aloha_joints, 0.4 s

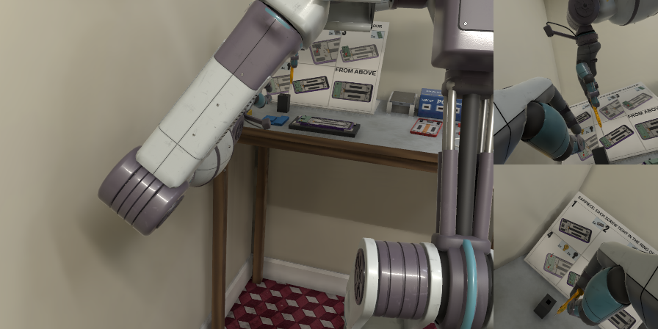R joints 113 -1 -96 89 -134 84 -86, 713 297 986, 9 1 -100, 100 3 9, 0, tips 21 47 153, 24 69 155, 9 56 79. L joints 0 34 8 117 24 14 24, 609 362 908, 88 -31 -36, -41 -10 -91, 0, tips 22 -45 154, 25 -71 155, 9 -55 93. Torso joints 462. Base. Camera -818 214 1254, 92 13 -37, 15 -99 3
[-0.001, 0.601, 0.143, 2.040, 0.420, 0.238, 0.419, 0.00, 0.022, -0.045, 0.154, 0.025, -0.071, 0.155, 0.009, -0.055, 0.093, 1.975, -0.014, -1.680, 1.555, -2.341, 1.464, -1.507, 0.00, 0.021, 0.047, 0.153, 0.024, 0.069, 0.155, 0.009, 0.056, 0.079, 0.462, 0.000, 0.000, 0.000]

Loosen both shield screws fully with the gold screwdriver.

[-0.002, 0.600, 0.141, 2.036, 0.419, 0.240, 0.418, 0.00, 0.022, -0.045, 0.154, 0.024, -0.071, 0.156, 0.009, -0.055, 0.093, 1.963, 0.037, -1.671, 1.528, -2.327, 1.213, -1.783, 0.00, 0.025, 0.066, 0.146, 0.027, 0.050, 0.148, 0.009, 0.056, 0.079, 0.463, 0.000, 0.000, 0.000]
